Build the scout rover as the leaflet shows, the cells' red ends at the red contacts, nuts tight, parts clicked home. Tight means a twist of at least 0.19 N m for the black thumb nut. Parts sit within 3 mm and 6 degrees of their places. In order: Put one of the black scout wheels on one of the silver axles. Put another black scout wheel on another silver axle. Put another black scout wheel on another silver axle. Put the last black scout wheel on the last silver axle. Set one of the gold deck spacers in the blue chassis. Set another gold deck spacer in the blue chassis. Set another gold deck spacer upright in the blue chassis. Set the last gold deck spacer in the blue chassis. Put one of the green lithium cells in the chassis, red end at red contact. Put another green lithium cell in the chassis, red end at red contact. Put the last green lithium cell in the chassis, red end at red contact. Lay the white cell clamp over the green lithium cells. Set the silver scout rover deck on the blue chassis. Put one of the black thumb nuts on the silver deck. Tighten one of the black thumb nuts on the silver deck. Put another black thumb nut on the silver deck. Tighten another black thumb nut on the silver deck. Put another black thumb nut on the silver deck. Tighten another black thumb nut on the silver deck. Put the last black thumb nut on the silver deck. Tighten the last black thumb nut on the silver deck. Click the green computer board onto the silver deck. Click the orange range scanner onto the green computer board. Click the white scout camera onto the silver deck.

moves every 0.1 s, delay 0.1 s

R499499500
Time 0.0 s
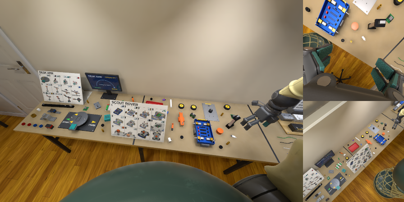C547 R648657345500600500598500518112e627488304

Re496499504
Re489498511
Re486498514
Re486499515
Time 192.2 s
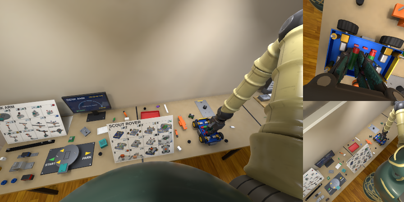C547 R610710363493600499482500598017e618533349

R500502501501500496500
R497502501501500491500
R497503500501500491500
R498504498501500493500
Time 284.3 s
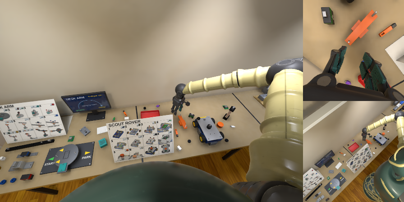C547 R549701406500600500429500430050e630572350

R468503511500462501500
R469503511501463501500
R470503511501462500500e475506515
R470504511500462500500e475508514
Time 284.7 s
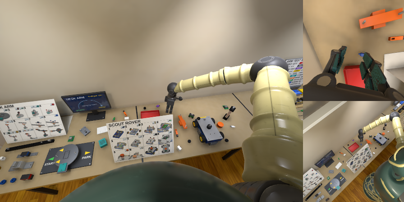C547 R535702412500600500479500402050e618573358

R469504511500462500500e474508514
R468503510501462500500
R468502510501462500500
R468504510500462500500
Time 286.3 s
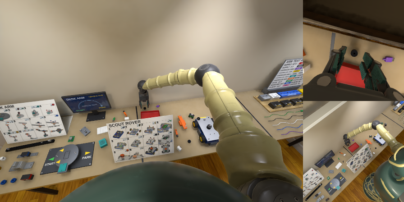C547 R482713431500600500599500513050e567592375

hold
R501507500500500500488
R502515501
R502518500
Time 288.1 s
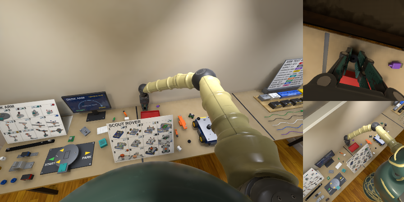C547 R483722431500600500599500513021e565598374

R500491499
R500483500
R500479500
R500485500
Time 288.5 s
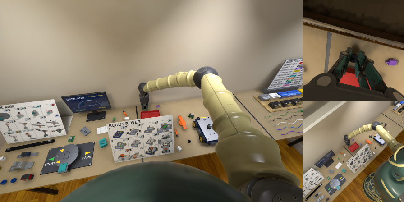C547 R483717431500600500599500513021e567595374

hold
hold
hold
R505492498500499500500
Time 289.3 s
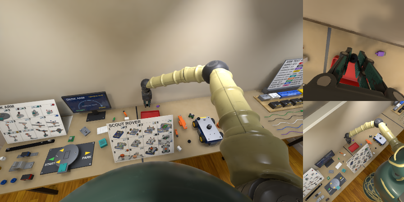C547 R490706428500600501599500516021e575587374

R539460486499495500500
R539460485498495499500
R538461484499495499500e545477483
R539459484499494499500e545476480
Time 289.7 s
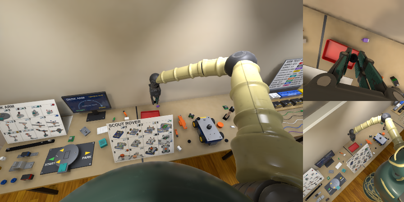C547 R507689422500600501597500523021e595573369

R539458484499494500500e544477478
R538460485499495500500
R534465487499497499500
R526474490499498499500
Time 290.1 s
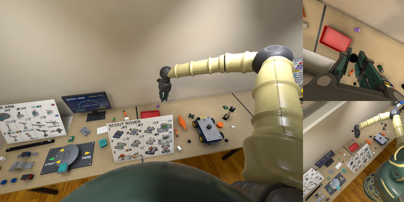C547 R524671416499600501595500531021e615563359

R517483494
R508492497499499500500
R502497500
hold
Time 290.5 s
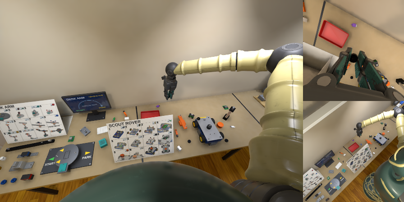C547 R530665413499600500595501532021e623559353

hold
hold
B500500504
B500500511
B500500519
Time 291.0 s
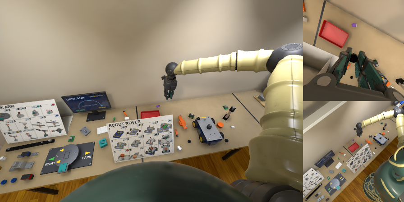C547 R530665413499600500595501532021e623559354

R499500500500500499500 B500500526
R498499500 B500500533
B500500541
R498500500 B500500548
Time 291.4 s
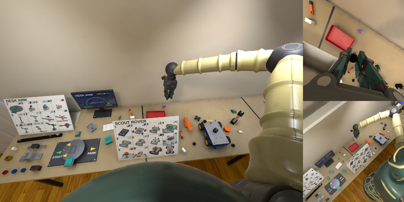C547 R530665413500600500595500532021e623559354

B500500554
R498500500 B500500559
B500500564
B500500570
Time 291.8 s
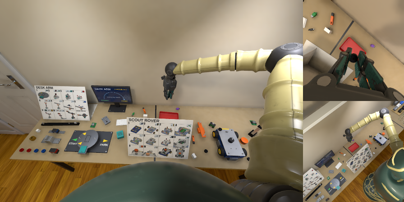C547 R530665413500600500595500532021e623559354

B500500573
R498499499 B500500576
B500500580
B500500582
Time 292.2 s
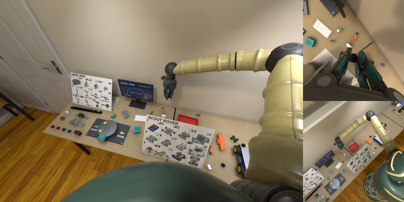C547 R530665413500600500595500532021e623559354

R499500500 B500500582
B500500583
B500500582
B500500581
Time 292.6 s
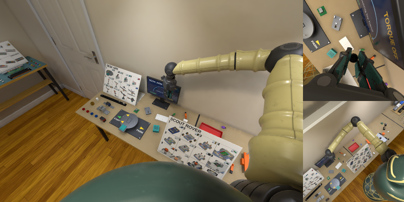C547 R530665413500600500595500532021e622559354

B499500579
B499500577
B500500575
B500500571
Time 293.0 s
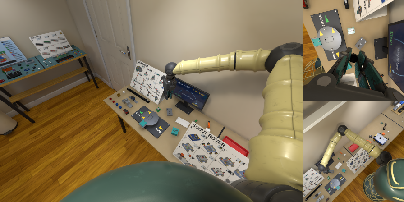C547 R530665413500600500595500532021e622559354

B500500565
B500500560
B500500555
R501499499 B500500549
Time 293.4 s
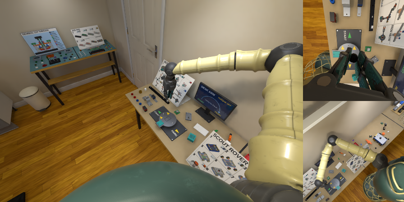C547 R530665413500600500595500532021e622559354

B500500542
B500500535
B500500528
R501499499 B500500520
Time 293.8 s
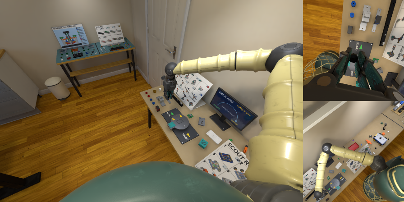C547 R530665413500600500595500532021e623559354

B500500512
R501500499 B499500505
B492500501
B478500500
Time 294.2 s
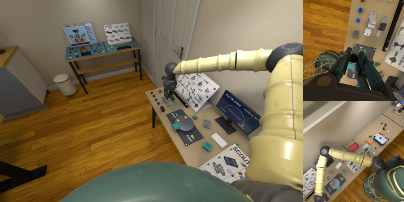C547 R530665413500600500595500532021e623559354

R500497497 B464500500
B453500500
B447500500
B445500500
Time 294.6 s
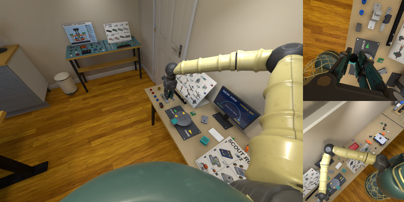C548 R530665413500600500595500532021e623559353

B448500500
B456500500
B468500500
B483500500
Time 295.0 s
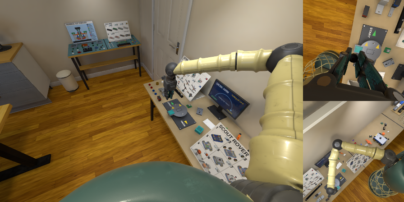C547 R530665413500600500595500532021e623559354

B495500497
B500500491
B500500483
B500500476
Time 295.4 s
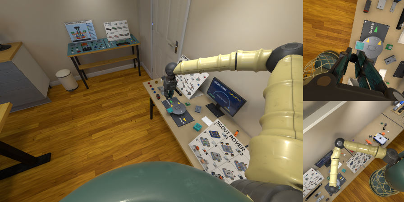C548 R531665413500600500595500532021e624559353

R501497497 B501500468
B501500461
R500501501 B501500455
B500500448
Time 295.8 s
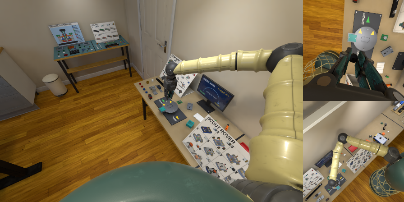C547 R531665413500600500595500532021e624559354

R502499498 B500500442
B500500437
B500500432
B500500428
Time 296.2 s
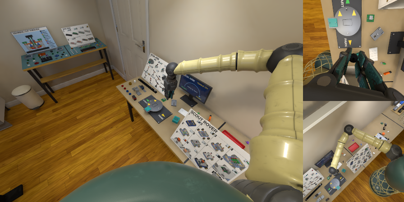C547 R531665413500600500595500532021e624559353

B500500424
B500500421
R500499499 B500500419
B500500418
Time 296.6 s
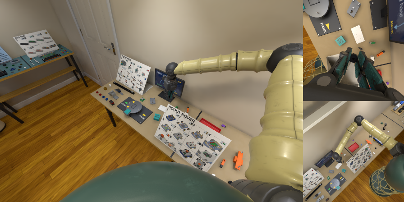C547 R531665413500600500595500532021e624559353

B500500417
B500500418
R500499499 B500500418
B500500420
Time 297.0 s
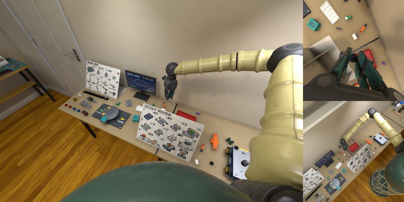C547 R531665413500600500595500532021e624559353

B500500422
B500500425
B500500429
B500500433
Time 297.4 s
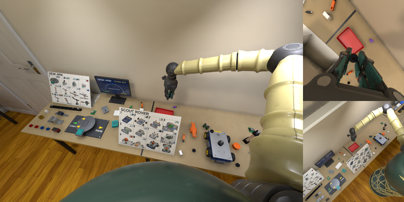C547 R531665413500600500595500532021e624559353

R498499500 B500500438
B500500444
B500500450
B500500456
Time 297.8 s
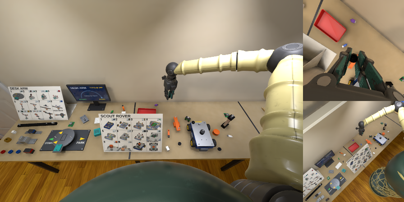C547 R531665413500600500595500532021e623559353

R498500499 B500500464
B500500471
R498500500 B500500478
B500500486
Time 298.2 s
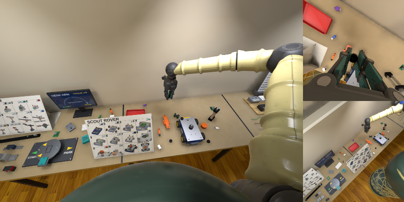C547 R531665413500600500595500532021e623559353

R498499500 B500500493
hold
hold
R508505496500499500500
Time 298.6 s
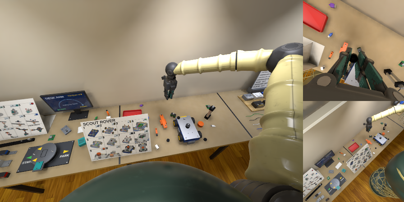C547 R530665413500600500595500532021e623559354

R519512492
R531521487500497500500
R540528484500496500500
R544532481500495500500
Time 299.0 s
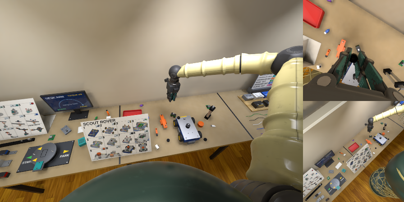C547 R538670410500600500594500535021e629561350

R545532480500494500500
R546532481500494500500
R545531483500494500500e527516475
R543530484500495500500e524516476
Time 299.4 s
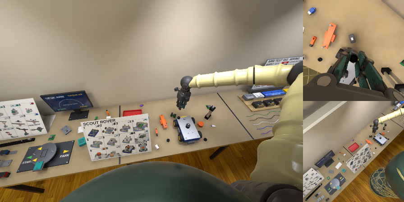C547 R558684402500600500590500543021e642567340

R540529484500496499500e520514479
R527525489500497499500
R513519494
R504510498
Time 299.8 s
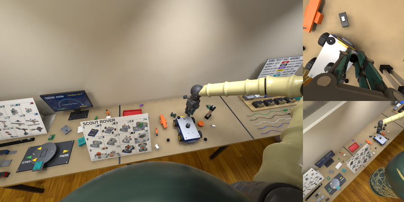C547 R574696396500600500587500548021e650572331

R500502500500500500500
hold
hold
R499501499
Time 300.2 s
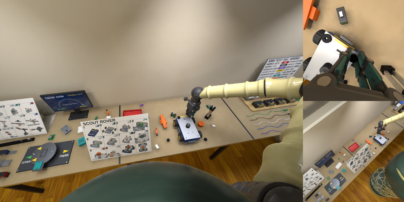C547 R576699395500600500587500549021e651573331

R500503499
R500504500
R499505500
R499505500
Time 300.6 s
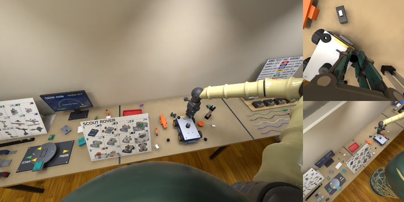C547 R576700395500600500587500549021e651574331

R500504500
hold
hold
R500501500500512500500
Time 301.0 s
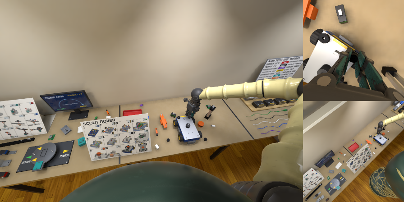C547 R576702396500600500587500549021e650574332

R501501499500526500500
R501501500500539500500e502504498
R501501500500548499500
R501501500500551499500
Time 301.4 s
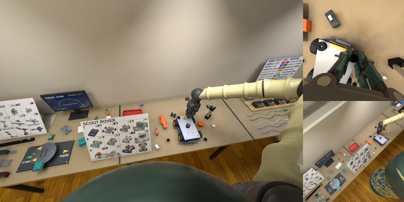C547 R576702395500600500599500516021e651575331

R501501500500552500500e502505498
R501501500500552500500
R501501500500552499500
R501501500500552499500
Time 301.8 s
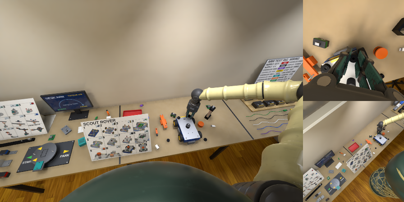C547 R576703395500600500582500442021e651577331

R501501499500552500500e503505498
R501501499500552500500
R501501499500551500500
R501501499500551500500
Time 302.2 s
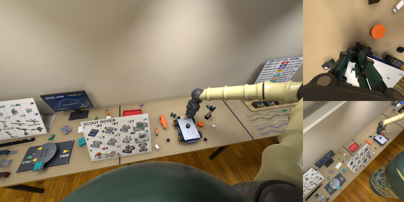C547 R576702395500600500518500402021e652578330

R501501499499552499500e501505497
R501501499499552500500
R501501499500552500500
R501501499500552500500
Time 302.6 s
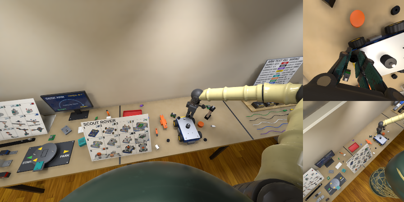C547 R576703395500600500444500417021e653580329

R500501500500552500500e501504499
R500501500500552499500
R500501500500552500500e501506498
R500501500500551500500
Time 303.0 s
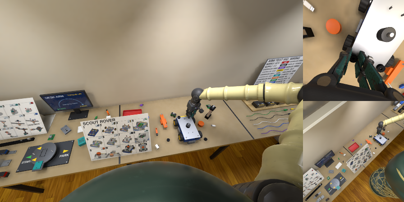C547 R576701396500600500402500481021e653579329

R499501500500551499500
R499501500500551499500
R499501500500551500500e501507498
R499501500500551500500
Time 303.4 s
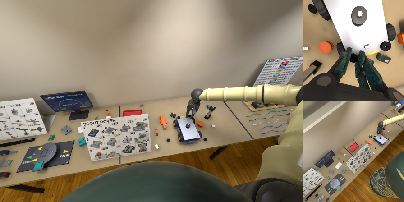C547 R576703396500600500417500556021e653582328

R499501500500552500500
R499501500500552500500
R499501500500551500500
R499501500500551500500
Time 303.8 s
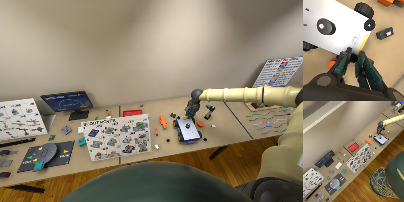C547 R576703396500600500480500598021e654584327

R499501500500541500500e501506498
R500501500500521500500
hold
R500501500500501500500
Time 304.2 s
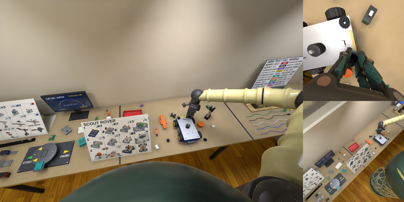C547 R576704396500600500536500593021e654586327

hold
hold
R500500500
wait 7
R500500500500488500514
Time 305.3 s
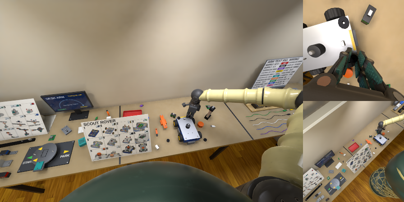C547 R577704395500600500537500593021e654586326

R500501500500475500510
R500501500500462500500
R500501500500453500500
R500501500500449500500e499500501
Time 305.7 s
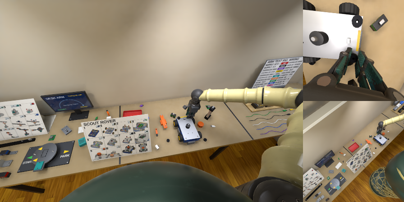C547 R577704396500600500494500600021e654585327

R499500500500449500500
R499499500500449500500
R499499500500449500500
R499499500500449500500
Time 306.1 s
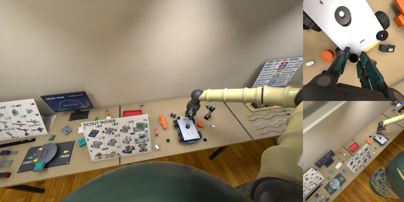C547 R576704396500600500426500567031e653584328

R499500500500449500500e499500501
R499499500500449500500
R500500499500449500500
R500499500500449500500
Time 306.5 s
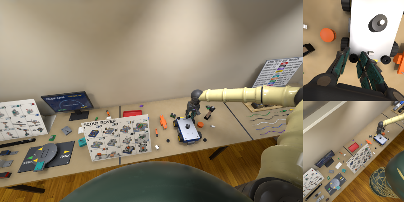C547 R576705396500600500400500496031e653583328

R499499500500449500500
R499499499500450500500e500499500
R500500499500450500500
R500500499500449500500
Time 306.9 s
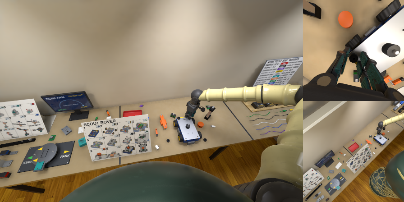C547 R576704395500600500431500427031e652581329

R499499500500449500500
R499500500499449500500e499500501
R500500500499449500500
R500500499500449500500
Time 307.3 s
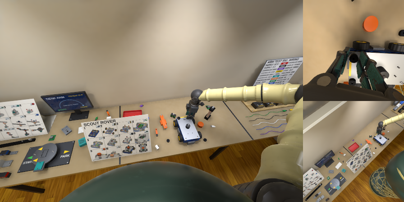C547 R577705396500600500502500400031e652581330

R499499499500449500500
R499499499500449500500
R499499500500449500500e499497502
R500500500500449500500
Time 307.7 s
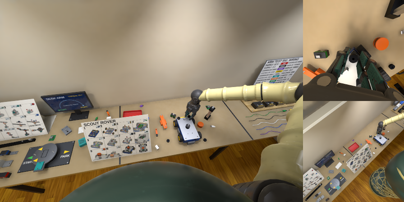C547 R577705395500600500572500430031e651579331

R499499500500449500500
R499499500500450500500e500499501
R499500499500450500500
R500500500500449500500
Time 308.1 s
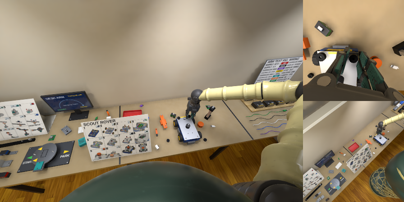C547 R576704395500600500600500500031e651577331

R500500500500449500500
R500499500500459500500
R500499500500479500500
Re501503499
